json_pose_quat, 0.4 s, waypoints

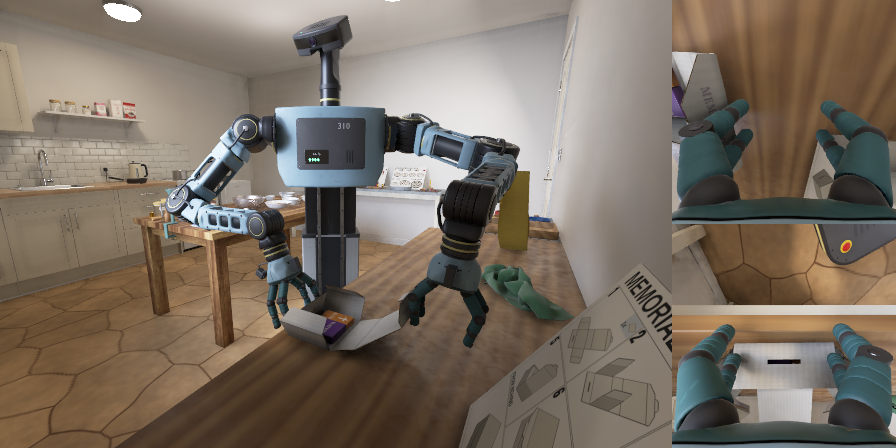R 348 -83 23, 23 35 -91, -84 55 0, 102, tips 19 -59 131, 19 59 131, -19 59 131, -19 -59 131. L 528 191 88, -6 -10 -99, 54 83 -11, 74, tips 19 46 131, 19 -44 131, -19 -45 131, -19 46 131. Base. Camera 1010 -15 377, -98 3 -21, 3 100 0
{"right": {"position": [0.348, -0.083, 0.023], "rotation": [0.187, -0.464, 0.860, 0.102], "gripper": 0.102, "thumb": [0.019, -0.059, 0.131], "index": [0.019, 0.059, 0.131], "middle": [-0.019, 0.059, 0.131], "ring": [-0.019, -0.059, 0.131]}, "left": {"position": [0.528, 0.191, 0.088], "rotation": [0.013, -0.283, -0.957, 0.056], "gripper": 0.074, "thumb": [0.019, 0.046, 0.131], "index": [0.019, -0.044, 0.131], "middle": [-0.019, -0.045, 0.131], "ring": [-0.019, 0.046, 0.131]}, "base": [0.000, 0.000, 0.000]}

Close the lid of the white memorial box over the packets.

{"right": {"middle": [-0.019, 0.058, 0.132]}, "left": {"position": [0.490, 0.131, 0.129], "rotation": [0.013, -0.283, -0.958, 0.048], "gripper": 0.077, "index": [0.019, -0.047, 0.131], "middle": [-0.019, -0.047, 0.131]}}
